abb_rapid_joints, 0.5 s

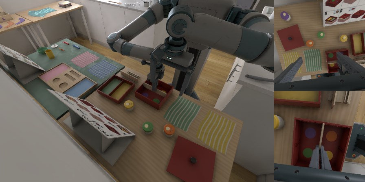R joints 70 24 -83 118 -107 97 1, 478 -50 60, -1 0 -100, -100 -1 1, 4. L joints 98 23 -79 87 -83 104 -114, 638 90 314, 0 0 -100, 0 -100 0, 128. Torso joints 671. Base. Camera 1022 235 722, -52 -42 -75, -61 79 -3
T_ROB_R: MoveAbsJ [69.8,24.4,-83.2,117.8,-107.0,96.7,0.9], vmax, fine, tool0;
T_ROB_R: g_MoveTo 4.4;
T_ROB_L: MoveAbsJ [98.1,22.7,-79.2,87.5,-83.1,104.2,-113.6], vmax, fine, tool0;
T_ROB_L: g_MoveTo 128.0;
Set_torso [670.8];
Set_base [0.0,0.0,0.0];

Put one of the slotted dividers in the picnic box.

T_ROB_R: MoveAbsJ [68.7,24.5,-84.1,117.3,-108.8,95.7,0.3], vmax, fine, tool0;
T_ROB_R: g_MoveTo 4.1;
Set_base [0.0,-0.1,0.0];
